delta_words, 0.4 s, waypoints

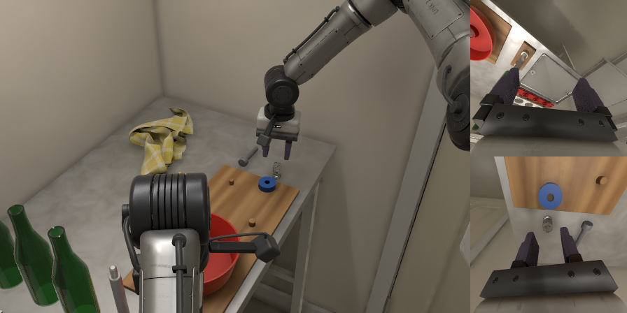R 99 683 909, 0 100 0, -98 0 21, 40. L -63 500 338, 0 100 0, 3 0 -100, 94. Camera 769, 0 61 79, 100 0 0

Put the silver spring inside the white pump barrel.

R right 2 down 47 away 2 tipaway 0 L right 0
